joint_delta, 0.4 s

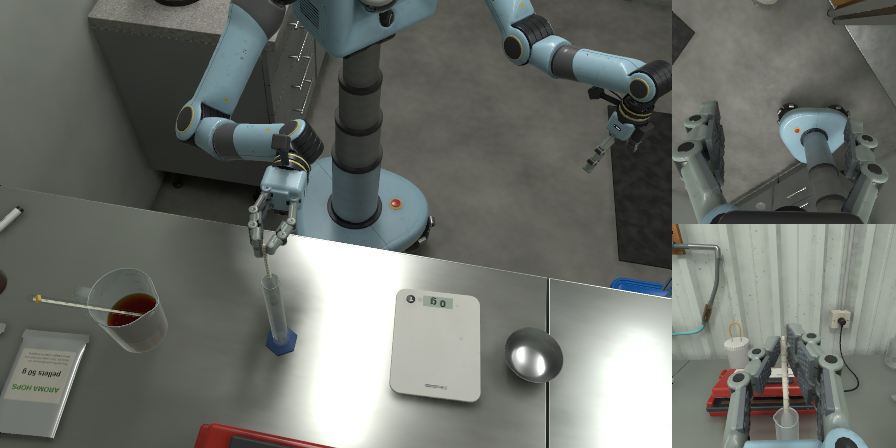R joints 17 48 115 -26 -67 -121, 548 -576 352, 71 -70 11, -71 -71 0, 7. L joints 53 0 63 0 -115 0, 614 241 78, 0 0 -100, 0 -100 0, 104. Torso joints 489. Camera 999 -750 1120, -46 31 -83, 56 83 0

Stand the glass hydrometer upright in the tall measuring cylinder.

R470481487462523529493
